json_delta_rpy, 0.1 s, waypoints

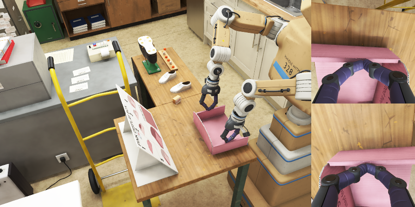R 452 -169 77, 18 7 -98, -96 22 -16, 0, tips 0 0 142, 0 9 146. L 462 56 75, 17 -8 -98, 98 11 16, 0, tips 0 5 145, 0 -4 144. Base. Camera 930 716 1026, -17 -73 -67, -94 31 -10

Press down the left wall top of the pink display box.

{"right": {"position": {"x": 1.0, "y": -1.3, "z": 4.2}, "rotation": {"roll": 0.0, "pitch": 0.1, "yaw": -0.1}, "thumb": {"thumb_x": 0.0, "thumb_y": 15.0, "thumb_z": -10.0}, "index": {"index_x": 0.0, "index_y": -34.0, "index_z": -22.0}}, "left": {"position": {"x": 1.2, "y": 1.0, "z": 2.3}, "rotation": {"roll": 0.0, "pitch": 0.2, "yaw": 0.6}, "thumb": {"thumb_x": 0.0, "thumb_y": -26.0, "thumb_z": -16.4}, "index": {"index_x": 0.0, "index_y": 36.4, "index_z": -25.6}}, "base": {"forward": 0.4, "left": -0.7, "turn_left": 0.0}}
